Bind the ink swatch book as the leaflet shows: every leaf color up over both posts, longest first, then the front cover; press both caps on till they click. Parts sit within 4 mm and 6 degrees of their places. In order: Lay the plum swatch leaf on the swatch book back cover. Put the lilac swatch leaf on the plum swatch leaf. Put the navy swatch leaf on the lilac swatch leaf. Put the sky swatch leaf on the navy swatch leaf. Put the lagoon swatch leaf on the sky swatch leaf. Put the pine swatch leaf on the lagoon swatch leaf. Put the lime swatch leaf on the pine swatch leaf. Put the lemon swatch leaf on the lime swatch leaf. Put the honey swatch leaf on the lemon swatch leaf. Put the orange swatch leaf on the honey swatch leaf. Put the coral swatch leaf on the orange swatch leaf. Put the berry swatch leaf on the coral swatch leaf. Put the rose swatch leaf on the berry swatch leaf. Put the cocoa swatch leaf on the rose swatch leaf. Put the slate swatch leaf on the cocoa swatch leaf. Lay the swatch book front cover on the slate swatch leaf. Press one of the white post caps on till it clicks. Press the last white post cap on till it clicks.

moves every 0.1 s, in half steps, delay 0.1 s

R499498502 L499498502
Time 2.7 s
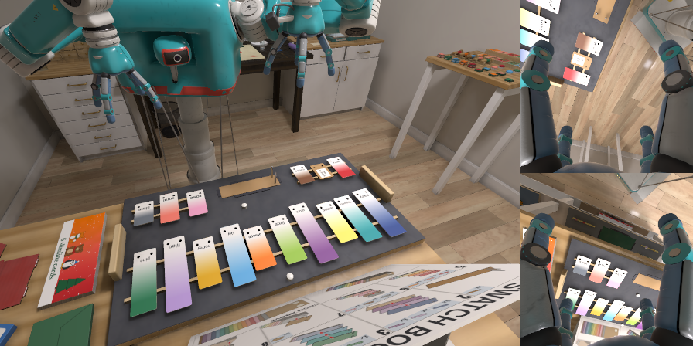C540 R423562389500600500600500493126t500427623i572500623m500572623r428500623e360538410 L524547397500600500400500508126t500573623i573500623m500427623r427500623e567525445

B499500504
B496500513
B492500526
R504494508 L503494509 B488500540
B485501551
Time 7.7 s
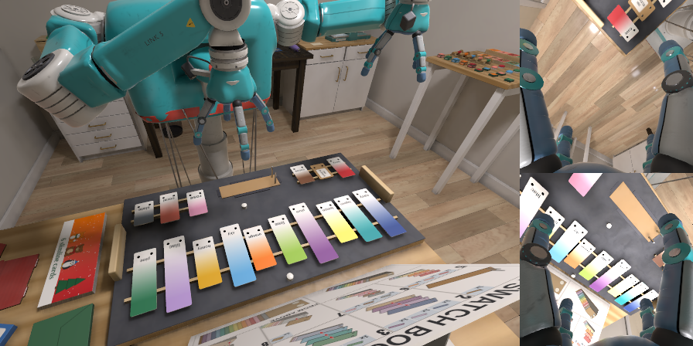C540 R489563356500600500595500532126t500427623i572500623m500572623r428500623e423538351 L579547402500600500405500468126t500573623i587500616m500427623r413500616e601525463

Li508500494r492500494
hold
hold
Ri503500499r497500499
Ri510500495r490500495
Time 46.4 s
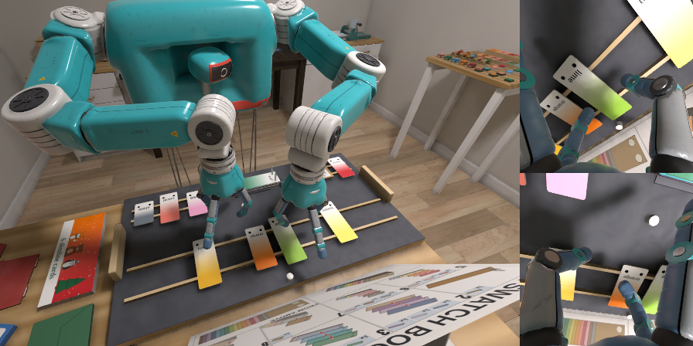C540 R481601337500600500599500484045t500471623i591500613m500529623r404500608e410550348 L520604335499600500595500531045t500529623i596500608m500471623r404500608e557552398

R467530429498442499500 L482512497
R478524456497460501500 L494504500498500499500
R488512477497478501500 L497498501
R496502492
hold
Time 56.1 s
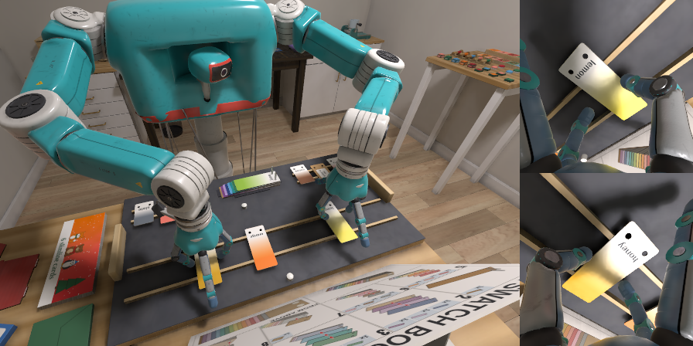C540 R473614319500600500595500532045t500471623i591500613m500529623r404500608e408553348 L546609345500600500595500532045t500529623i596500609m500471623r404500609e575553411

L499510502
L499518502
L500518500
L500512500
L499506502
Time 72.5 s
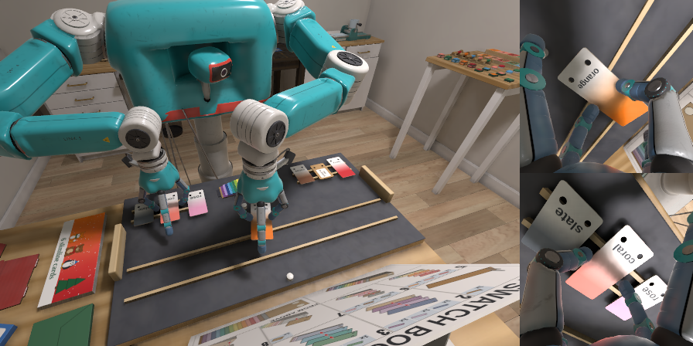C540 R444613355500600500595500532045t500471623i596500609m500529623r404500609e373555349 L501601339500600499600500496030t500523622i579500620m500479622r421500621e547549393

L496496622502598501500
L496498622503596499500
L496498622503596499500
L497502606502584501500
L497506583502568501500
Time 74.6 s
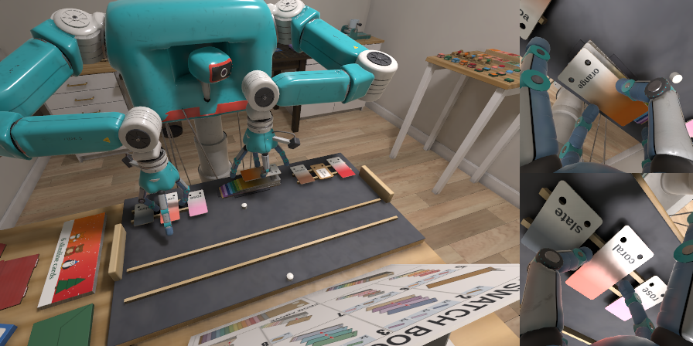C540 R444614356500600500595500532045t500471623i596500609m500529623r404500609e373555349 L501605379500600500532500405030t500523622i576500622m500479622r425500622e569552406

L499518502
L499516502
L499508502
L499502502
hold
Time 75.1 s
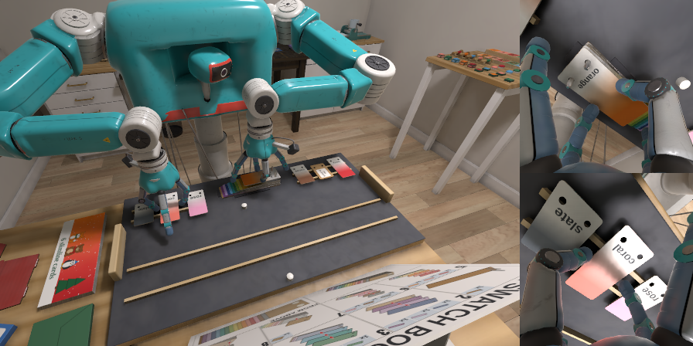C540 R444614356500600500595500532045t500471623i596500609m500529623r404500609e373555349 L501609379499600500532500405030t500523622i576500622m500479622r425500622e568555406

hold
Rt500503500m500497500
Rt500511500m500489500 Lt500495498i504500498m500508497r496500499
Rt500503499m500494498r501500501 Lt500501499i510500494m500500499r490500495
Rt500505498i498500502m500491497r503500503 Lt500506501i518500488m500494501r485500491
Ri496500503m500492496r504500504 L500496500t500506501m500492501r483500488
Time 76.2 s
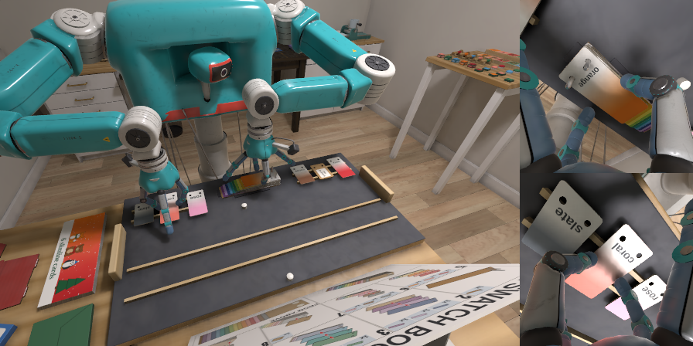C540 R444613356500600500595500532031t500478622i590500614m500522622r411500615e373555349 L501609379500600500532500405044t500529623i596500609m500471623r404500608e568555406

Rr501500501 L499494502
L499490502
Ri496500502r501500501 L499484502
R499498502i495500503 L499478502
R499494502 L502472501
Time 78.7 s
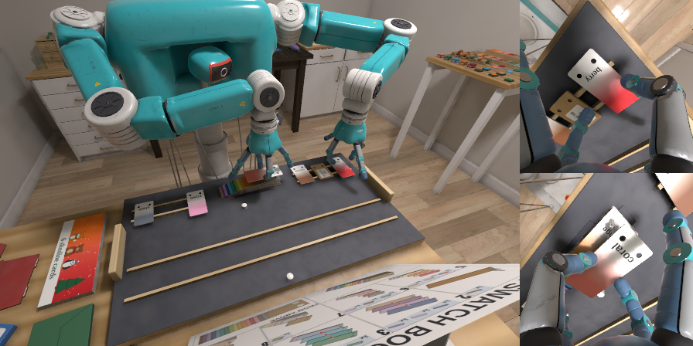C540 R503603376499600499532499405031t500478622i576500622m500522622r415500618e433557361 L561608394500600500595499531044t500529623i596500609m500471623r404500609e600543454

R494498519 L501520504
R496500513 L501518503
R496502505 L500512500
R499502502 L499504502
R499504502
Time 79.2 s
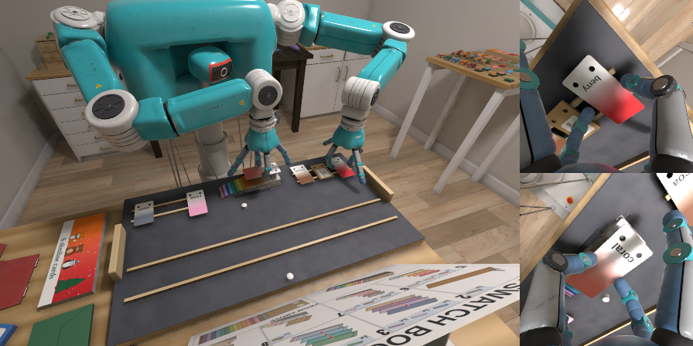C540 R502604379500600499532500405031t500478622i576500622m500522622r415500618e433559361 L561613395500600499595500532044t500529623i596500609m500471623r404500609e599546455

R499506502
R499510502
R499514502
R499514502
R499508502
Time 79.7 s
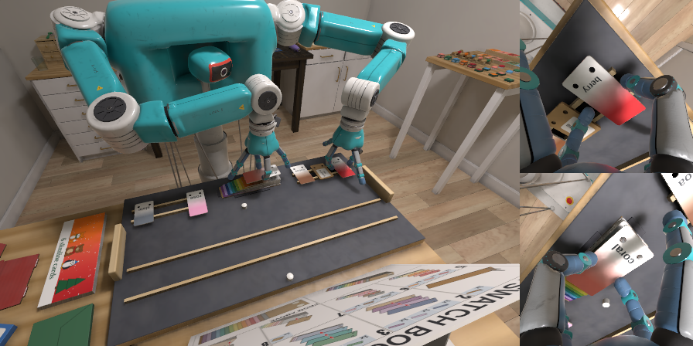C540 R502607379500600499532499405031t500478622i576500622m500522622r415500618e433560362 L561613395500600499595500532044t500529623i596500609m500471623r404500609e599546455

R499502502
hold
hold
Rt500504499m500494498
Rt500495503i515500491m500507505r492500493
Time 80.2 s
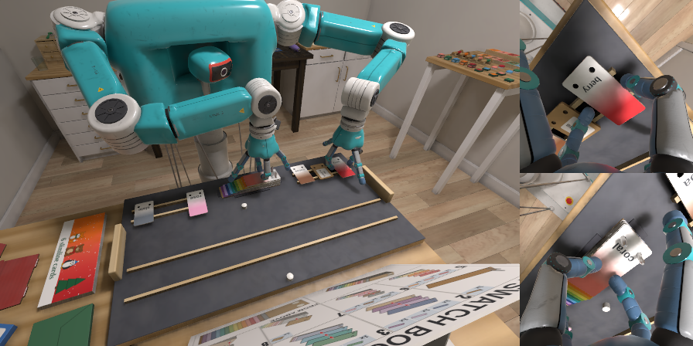C540 R502609379500600499532500405014t500485620i576500622m500512618r415500618e432561362 L561613395500600499595500532044t500529623i596500609m500471623r404500609e599546455

Ri520500487m500507505r489500491
Rt500500501i514500490m500501502r492500494
Rt500502499i506500495m500498499 Lt500491500m500508500
Rt500497500i503500498m500504500r499500499 Lt500498499m500503499
R500494500t500490502i503500497m500512502r499500499 Lt500494498i499500501m500509497r502500501
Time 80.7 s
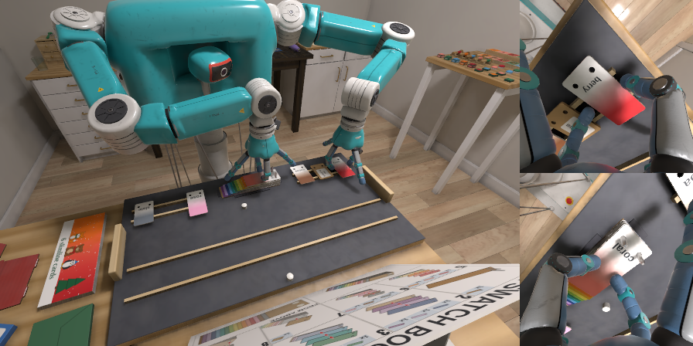C540 R502609379500600499532500405018t500483622i593500611m500514621r406500610e432561362 L561613395500600499595500532041t500527623i596500609m500472623r404500609e599546455

Rt500488502i503500498m500514502r498500498 Lt500495498i497500503m500509497r504500503
L500498500i496500504r504500504
Lt500496499i495500504m500507498r505500504
Rr497500497 Lt500496498i495500504m500508497r505500504
R499498502r497500497 Lt500495498i496500503m500509497r505500504
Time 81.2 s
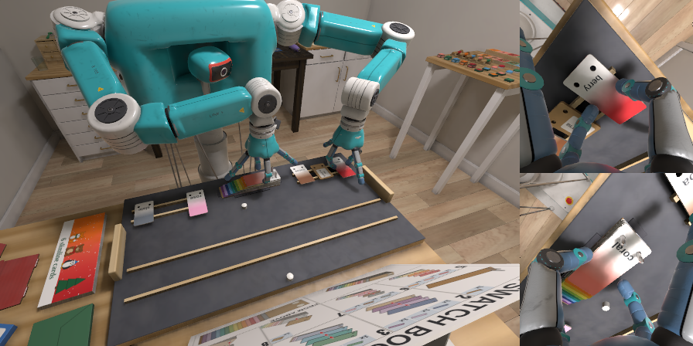C540 R502608379500600499532499405043t500471623i596500608m500528623r406500611e432561362 L561613395500600499595500532031t500522622i592500613m500478622r408500612e599546455

Rm500501500 Lt500494498i497500502m500510496r506500504
Rr498500498 Lr506500504
R500492500 Li499500501r505500503
R500486500 Lr505500503
R500480500r498500498 L499498502
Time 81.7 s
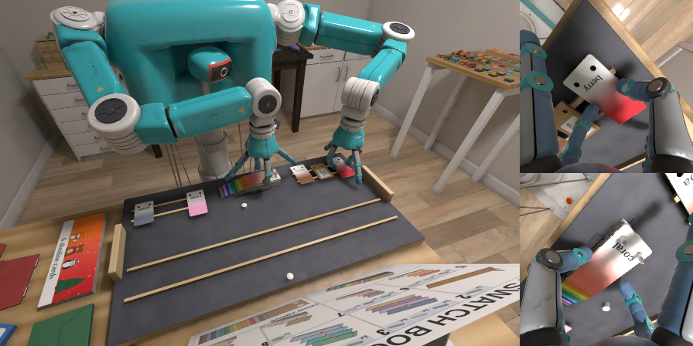C540 R502608379500600499532499405045t500471623i596500608m500529623r407500611e432560362 L561613395500600499595500532031t500522622i584500618m500478622r417500618e599546455

R499476502 L499494502r504500502
R489470496500490500500 L499488502
R471462487500470500500r498500498 L499478502
R447466475500446500500 L484460499500512500500r502500501
R423482466500422500500r498500498 L458436493500530500500
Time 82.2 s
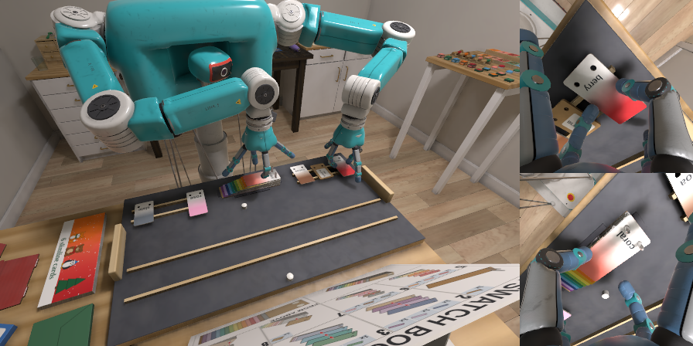C540 R500602378500600499542500409045t500471623i596500608m500529623r408500612e430558359 L561611395500600499595500532031t500523622i585500618m500478622r421500621e600545455

R406494458500406500500r496500496 L425436485500556500500
R401498455500402500500 L393458480500580500500
R404498458501404503500 L377482477500592500500
R406498458501404503500 L374494476501596498500
R413498463500410500500 L372496475501598498500
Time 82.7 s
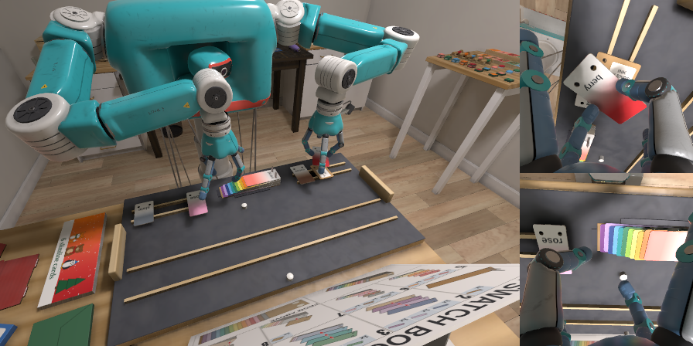C540 R476600367501600499595499468045t500471623i596500608m500529623r408500612e406555348 L540600390499600499597500476030t500523622i585500618m500479622r422500621e595547438

R426498469500424500500 L370496474500598500500
R446498477499444502500 L384498477500588500500e423506403
R469496486500464500500 L403504483500574500500
R483496493500480500500 L429506486500554500500
L452510492499536502500
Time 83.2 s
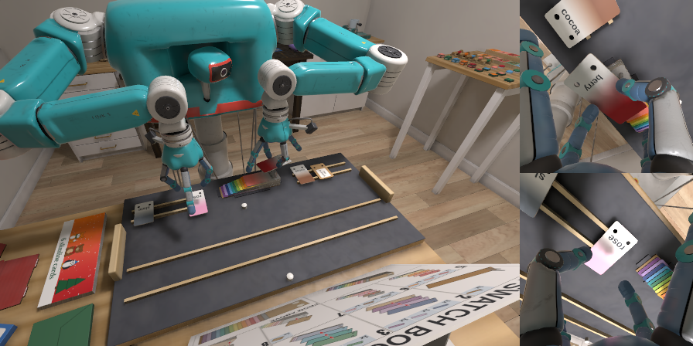C540 R459600359501600500596499529045t500471623i596500608m500529623r408500612e388551346 L508601384500600500548500412030t500523622i585500618m500479622r422500621e575551411

L476508497499518502500
L491502501
hold
L500496500500500500500
hold
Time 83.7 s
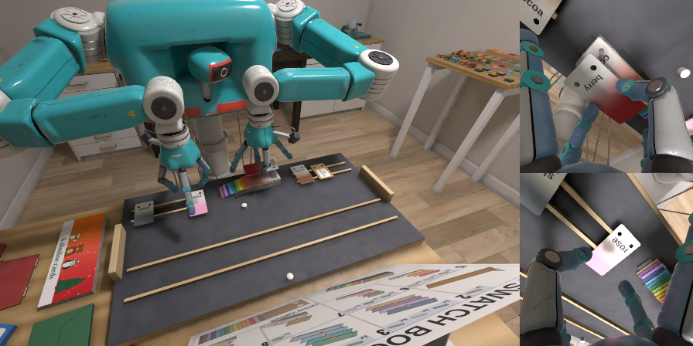C540 R458600359501600500595499532045t500471623i596500608m500529623r408500612e387551346 L501603383500600500532500405030t500523622i585500618m500479622r422500621e570552406

L499496502
L501496498
L505498489
L509500486
L505500491
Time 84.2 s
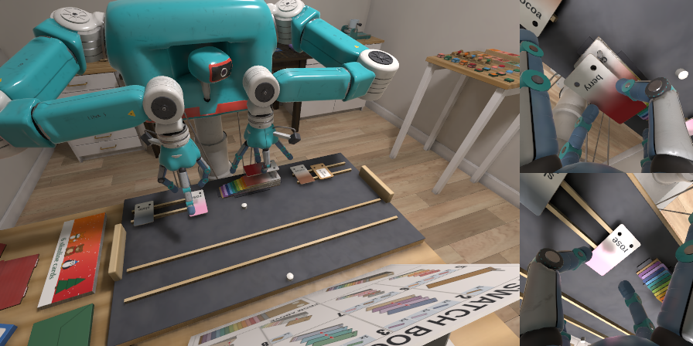C540 R458600359501600500595499532045t500471623i596500608m500529623r408500612e387551346 L502603381500600500532500405030t500523622i585500618m500479622r422500621e570552406

L503502497
L500504500
L499504502
L499506502
L499508502
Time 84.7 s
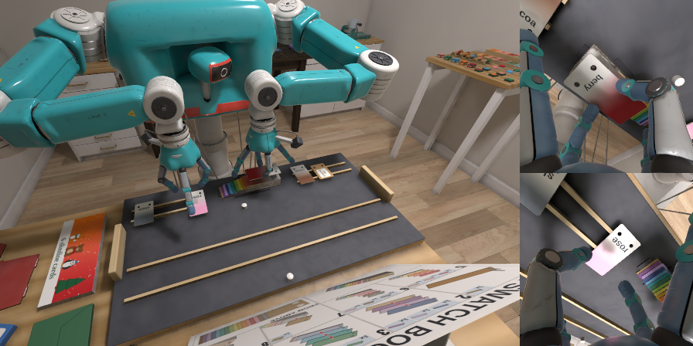C540 R458600359501600500595499532045t500471623i596500608m500529623r408500612e387551346 L503605380500600500532500405030t500523622i585500618m500479622r422500621e570553407

L499512502
L499512502
L499508502
hold
L499498502
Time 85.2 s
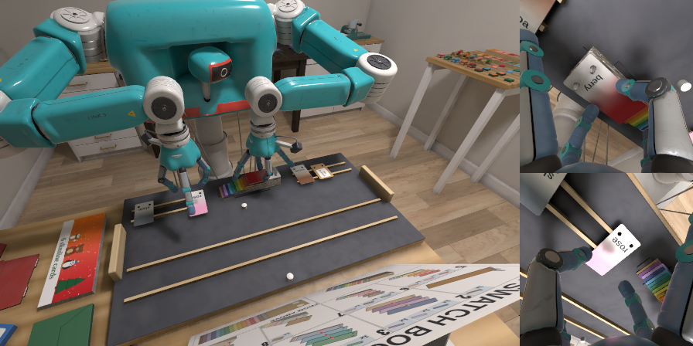C540 R458600359501600500595499532045t500471623i596500608m500529623r408500612e387551346 L503608380500600500532500405030t500523622i585500618m500479622r422500621e570555407

hold
hold
R501504503 Lt500495498i501500499m500508497r499500499
R505516504 Lt500499499i505500497m500502499r492500495
R509528505 L499494502t500505501i506500496m500495501r487500492
R511532505 Lt500506501i506500495m500492501r486500491
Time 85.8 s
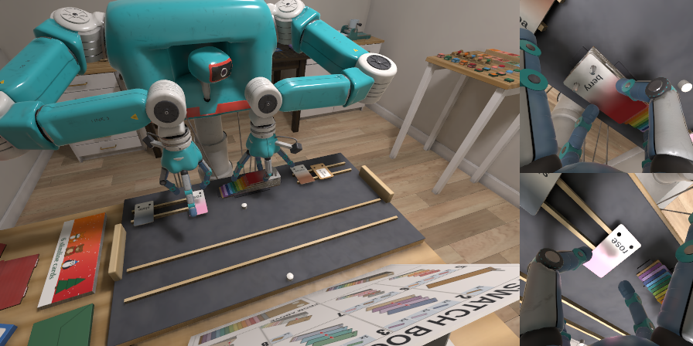C540 R459603359501600500595500532045t500471623i596500608m500529623r408500612e388552346 L503608380500600500532500405031t500523622i588500616m500479622r419500619e570555407

R509526505 L500488500t500506501r488500491
R506514502 L504480501500498500500i506500495r492500494
L521464506500480500500t500501500i506500495
R499498502 L542452513500458500500
L571462522500432500500
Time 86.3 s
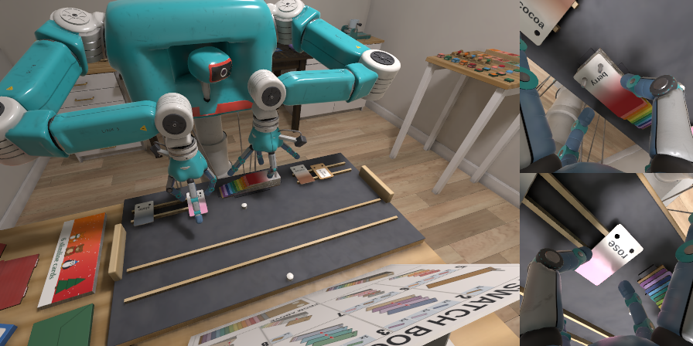C540 R461608359501600500595500532045t500471623i596500608m500529623r408500612e389555347 L506603380500600500541500409045t500529623i595500609m500471623r404500608e571553408

L592484528500414500500
L603496532500404500500
L604496530500402500500
L600496529500402500500
L596496528501404498500
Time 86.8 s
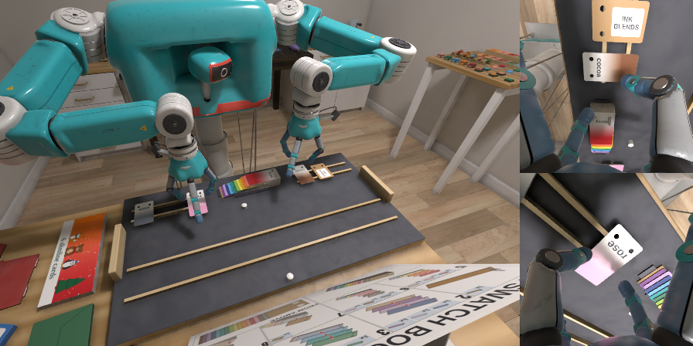C540 R461608359501600500595499532045t500471623i596500608m500529623r408500612e389555347 L531600387499600500595501468045t500529623i596500608m500471623r404500608e589550427

L582498525501418498500
L567498521500434500500
L546496514500456500500
L527496508500474500500
L511496504500488500500
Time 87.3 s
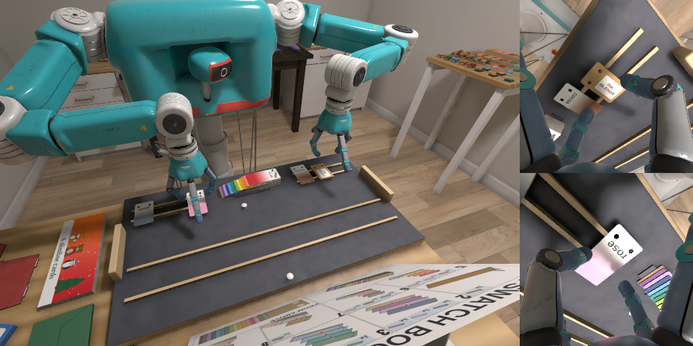C540 R461608359501600500595499532045t500471623i596500608m500529623r408500612e389555347 L549600393500600500596500529045t500529623i596500608m500471623r404500608e598545446

hold
hold
hold
R499502502
R499512502
R497520501
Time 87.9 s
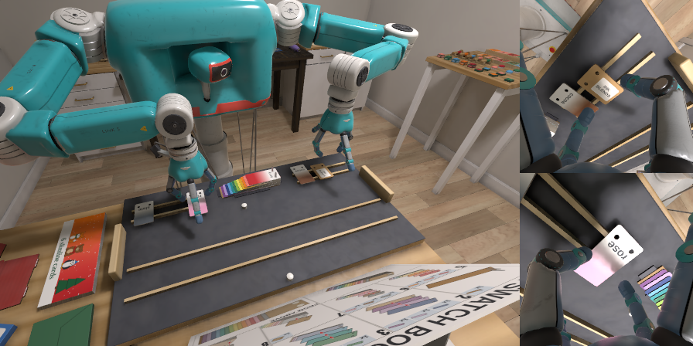C540 R461609359501600500595500532045t500471623i596500608m500529623r408500612e389556347 L550600393500600500595500532045t500529623i596500608m500471623r404500608e598545447

R497520501
R499514502501500503500
R499506502
R499502502500498500500
hold
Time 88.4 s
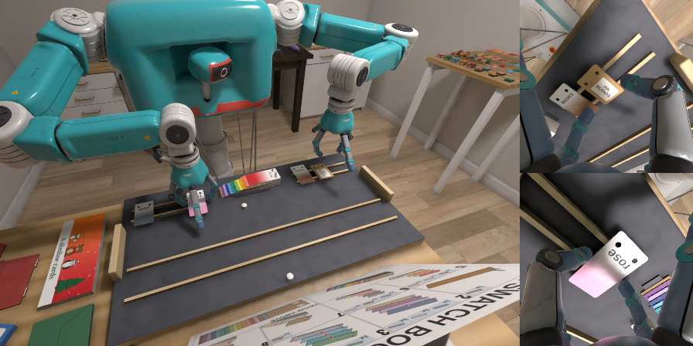C540 R461614359500600500595500532045t500471623i596500608m500529623r408500612e389558348 L550600393500600500595500532045t500529623i596500608m500471623r404500608e598545447

hold
hold
Rt500505500m500496500
Rt500511500m500489500
Rt500504499i499500501m500494499r496500497
Rt500505497i497500502m500491496r498500498
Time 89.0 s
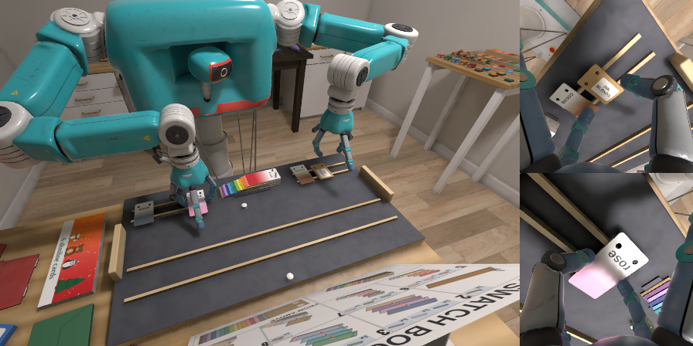C540 R460614359500600500595500533038t500475624i596500609m500527624r407500612e389558348 L550600393500600500595500532045t500529623i596500608m500471623r404500608e598545447

Ri496500504r501500500
Rt500509498i495500504m500490497r503500502
R499498502t500507499i495500504m500491498r505500504
R499496502t500506499i495500504m500490498r505500504
R500492500t500507497i495500504m500489496r506500504
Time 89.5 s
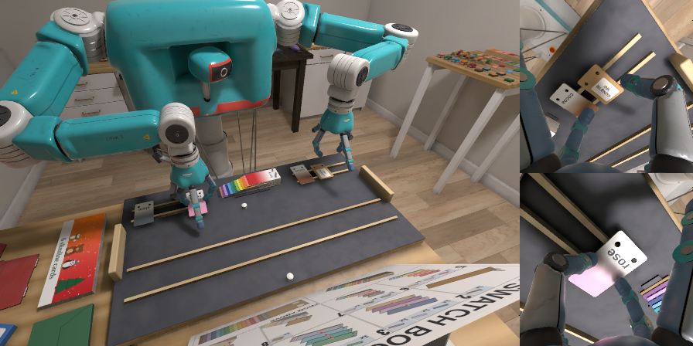C540 R460613359500600500595500533031t500479623i590500613m500523622r410500613e389558348 L550600393500600500595500532045t500529623i596500608m500471623r404500608e598545447

R499484502t500508497i494500504m500488495r506500504
R503470503500504500500i496500503m500488495r506500504
R520448510500522500500r506500503
R543430517500542500500i498500501r505500503
R566442529500568500500i499500500r504500502
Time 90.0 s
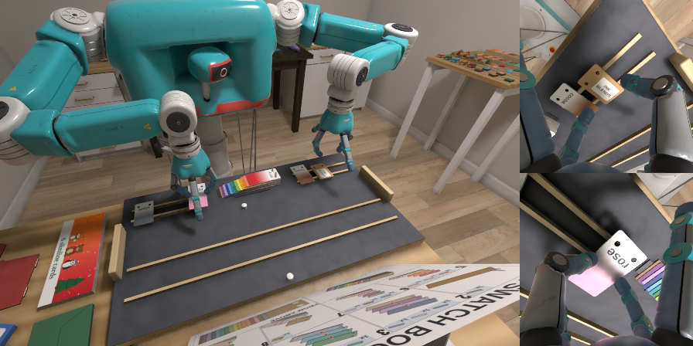C540 R463605361500600500598500522030t500479623i585500618m500522623r419500619e391556347 L550600393500600500595500532045t500529623i596500608m500471623r404500608e598545447

R584468534500586500500r505500502
R593486537500596500500i497500501r503500501
R595494538498598499500i495500503r503500501
R593496537498598499500
R591498537500596500500i495500502
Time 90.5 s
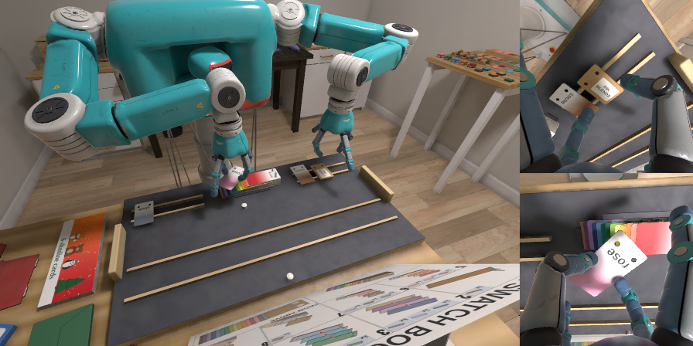C540 R487600369500600500583500444030t500479623i580500620m500522623r424500621e415556351 L550600393500600500595500532045t500529623i596500608m500471623r404500608e598545447

R580502533500584500500i498500501
R563504526498566499500
R541508517498546499500i498500501
R524508510499528497500
R511504505
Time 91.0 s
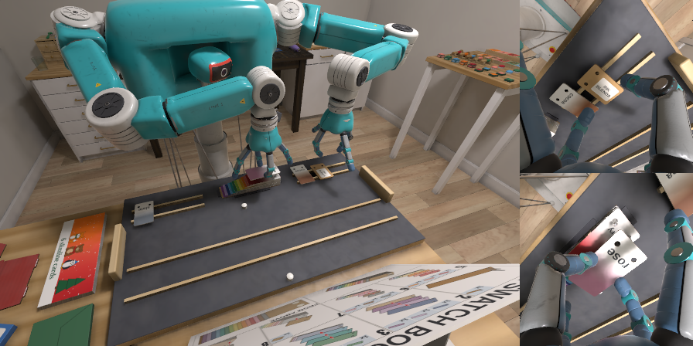C540 R504602376499600500535500406030t500479623i577500622m500522623r425500622e433558361 L550600393500600500595500532045t500529623i596500608m500471623r404500608e598545447

R501500503
R497498501500500500500
hold
R499496504
R498498512
R495500522
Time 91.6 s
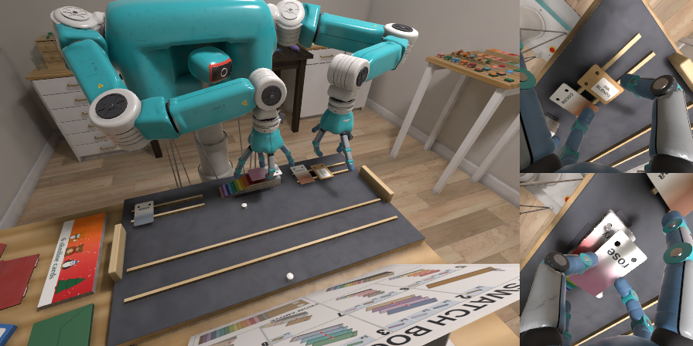C540 R505602376500600500532500405030t500479623i575500622m500522623r425500622e434559362 L550600393500600500595500532045t500529623i596500608m500471623r404500608e598545447

R496502520
R496504511
R498504506
R499504502
R499504502
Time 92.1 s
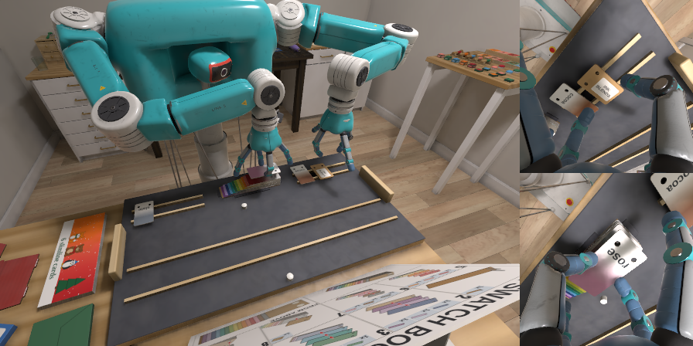C540 R504604380500600500532500405030t500479623i575500622m500522623r425500622e434560363 L550600393500600500595500532045t500529623i596500608m500471623r404500608e598545447

R499506502
R499508502
R500510500
R500508500
R499504502
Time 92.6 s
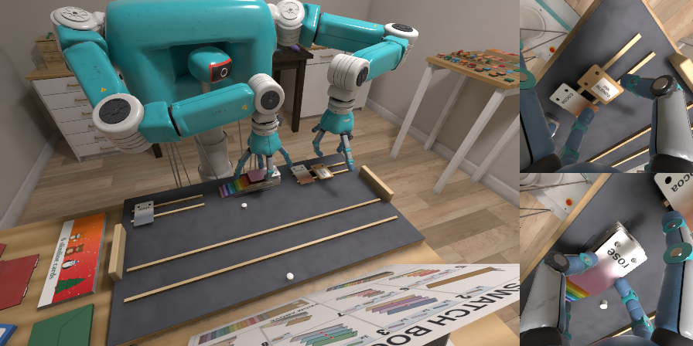C540 R504607380500600500532500405030t500479623i575500622m500522623r425500622e434561363 L550600393500600500595500532045t500529623i596500608m500471623r404500608e598545447

hold
hold
hold
Rt500507497i502500499m500489496r498500499
R500494500t500501499i510500495m500496498r491500496
Rt500494500i512500493m500504500r484500491
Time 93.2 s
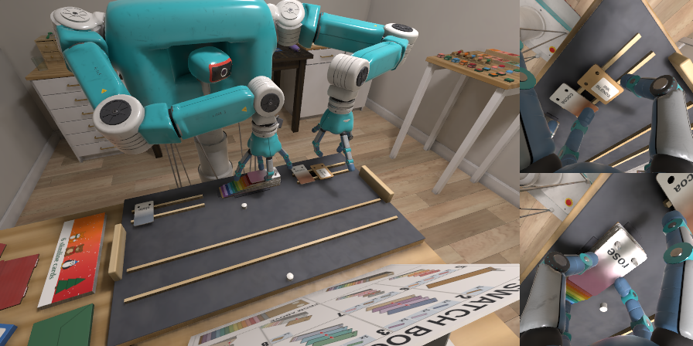C540 R504608380500600500532500405027t500480622i576500622m500520622r424500621e434562363 L550600393500600500595500532045t500529623i596500608m500471623r404500608e598545447

Rt500489502i517500488m500511502r485500491
Ri513500490r489500492
Rm500506501r493500494
Rt500499500
Rr497500497
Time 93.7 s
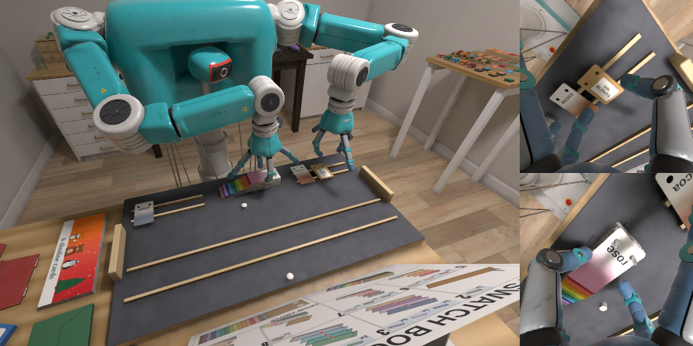C540 R504607380500600500532500405044t500471623i595500609m500528623r407500611e434562363 L550600393500600500595500532045t500529623i596500608m500471623r404500608e598545447

Rr498500498
hold
R499492502
R499486502r498500498
R485472495500492500500 L486502498
R459456485500476500500r498500498e466462460 L459512490
R425456473500456500500r495500496e434460444 L435522480e475532440
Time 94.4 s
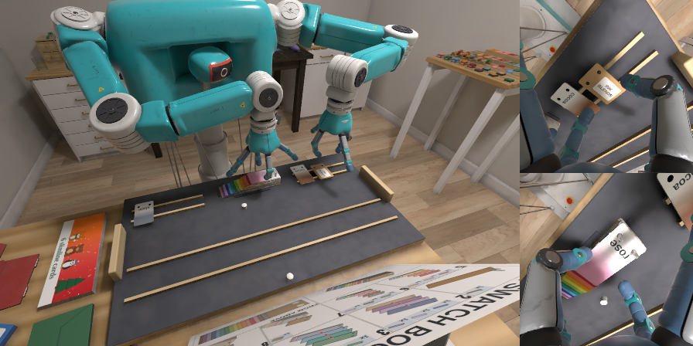C540 R502604379500600500536500407044t500471623i596500609m500529623r408500613e433561362 L548601392500600500595500532045t500529623i596500608m500471623r404500608e598546447

R393474459500436500500e401478442 L422530474
R374490453500424500500 L429530478
R371498452500420500500 L450520487
R372500454499420502500 L475510494
R370498454499422502500 L490502499
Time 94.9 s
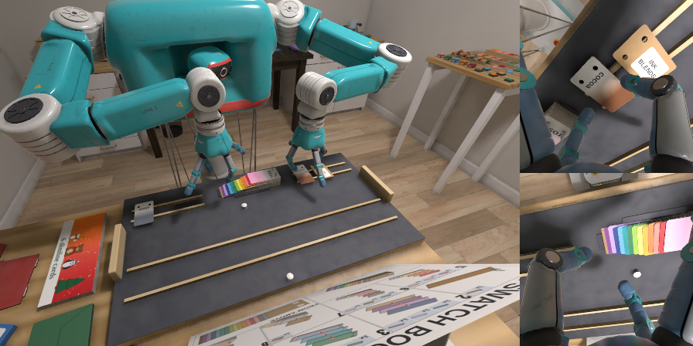C540 R472599367501600499584499446044t500471623i596500609m500529623r404500609e406555348 L532608387500600500595500532045t500529623i596500608m500471623r404500608e590555432

R370504454501422503500
R369512451501420503500
R382522455499426502500
R400532463500438500500
R427530473500456500500
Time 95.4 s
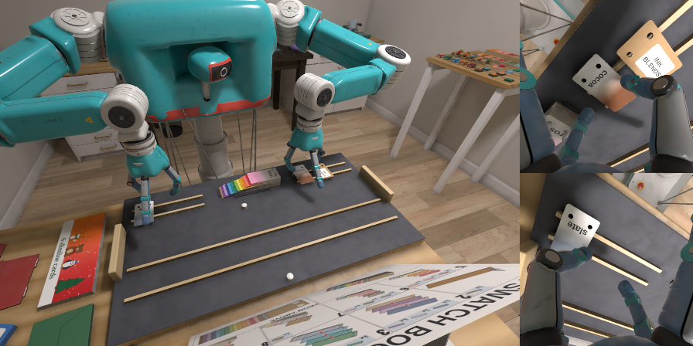C540 R439604355501600500599499513044t500471623i596500609m500529623r404500609e369550349 L531608387500600500595500532045t500529623i596500608m500471623r404500608e589556431

R453520483500472500500
R476510490499484502500
hold
hold
R499496502
hold
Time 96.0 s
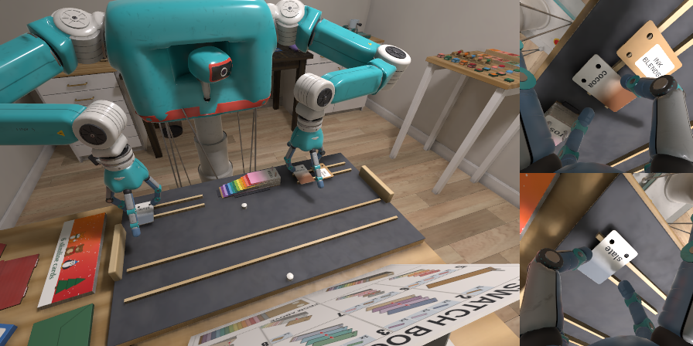C540 R430608351500600500595500532044t500471623i596500609m500529623r404500609e358549353 L531608387500600500595500532045t500529623i596500608m500471623r404500608e589556431

R499502502 L499502502
R500512500500498500500 L502512501
R500520500 L502518501
R502520501 L499518502
R501514503 L499512502
R499506502 L499506502
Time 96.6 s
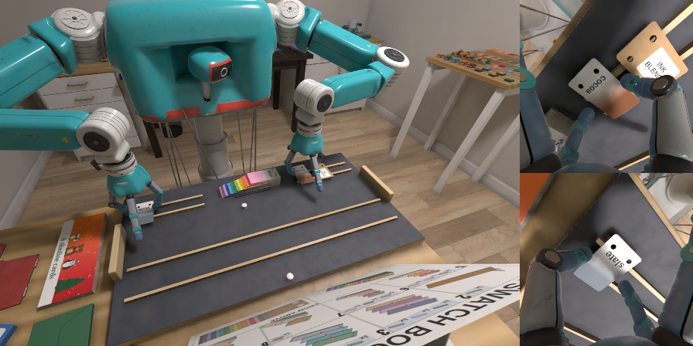C540 R430612351500600500595500532044t500471623i596500609m500529623r404500609e358551353 L532612387500600500595500532045t500529623i596500608m500471623r404500608e589557432

hold
hold
hold
Lt500492500m500508500
Lt500496500m500503500
Lt500495498i498500502m500507498r501500501
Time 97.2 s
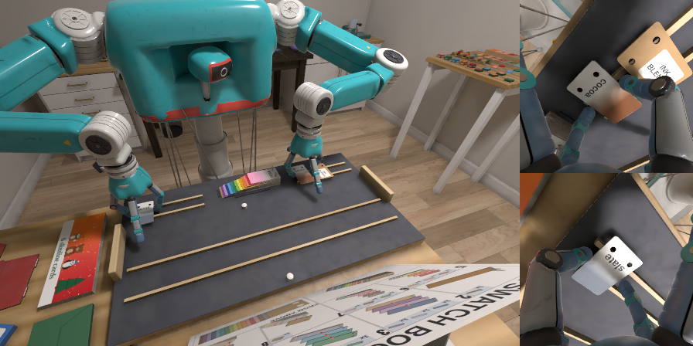C540 R430613351500600500595500532044t500471623i596500609m500529623r404500609e358552353 L532613387500600500595500532038t500526623i596500608m500473623r404500608e589558432

Lt500498499i499500500m500503499
Lt500495498i498500502m500507498
Lt500494499i497500503m500508498r503500503
L500498500501500498500t500494498i496500503m500508497r505500504
Lt500494498i495500504m500509497r506500505
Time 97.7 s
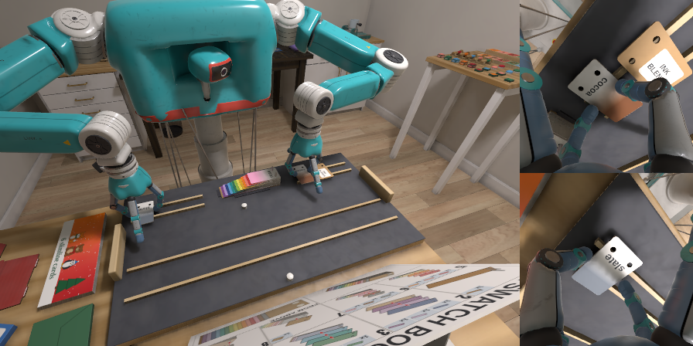C540 R430613351500600500595500532044t500471623i596500609m500529623r404500609e358552353 L532613387500600500595500532031t500522622i593500611m500477622r406500610e589558432

L500496500i495500504m500510496r505500504
L501494503i495500504r505500504
L499488502i495500503r505500503
L499478502i497500502m500510496r504500503
R499498502 L492460500500510500500
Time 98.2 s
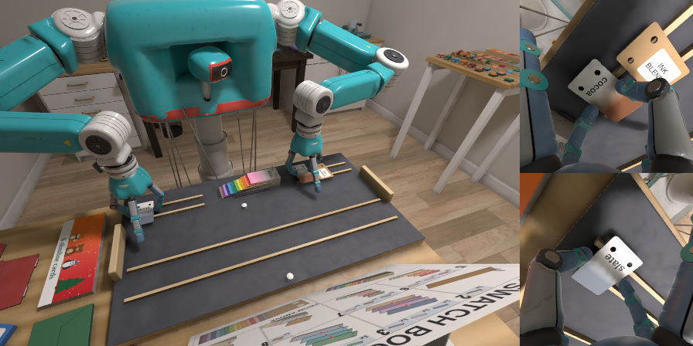C540 R430613351500600500595500532044t500471623i596500609m500529623r404500609e358552353 L532612387500600500595500532030t500522622i585500617m500478622r414500617e588558431

L482436499500530500500t500493497i496500502r504500502
L463436497500556500500i497500502r501500501
L449458495500578500500
L441482494500592500500i497500502r502500501
L439492494500596500500i499500501r501500500
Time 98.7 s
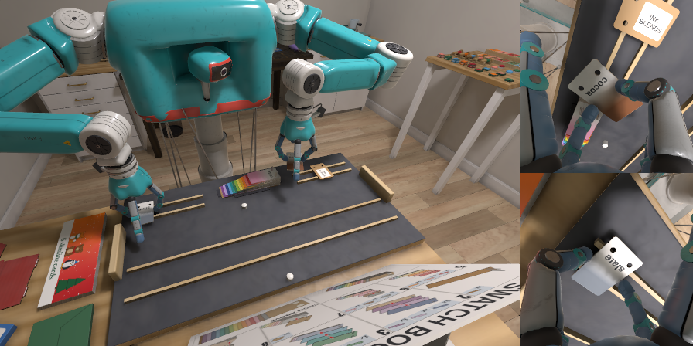C540 R430614351500600500595500532044t500471623i596500609m500529623r404500609e358552353 L523600385500600500599500485030t500522622i583500619m500478622r415500618e586552424

L439496494500598500500
L438496491500598500500i501500499r502500501
L444498493500590500500i503500498r504500502
L453502496500576500500
L467506498500556500500
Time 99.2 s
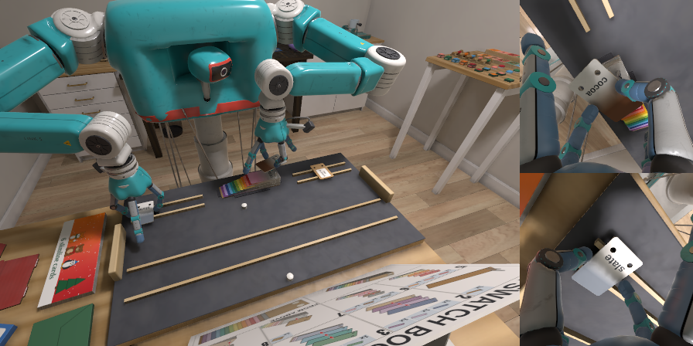C540 R430614351500600500595500532044t500471623i596500609m500529623r404500609e358552353 L507600383500600500553500415030t500522622i581500620m500478622r420500620e575551411

L479510500500534500500r503500501
L487508500499518502500
Lr503500501
hold
hold
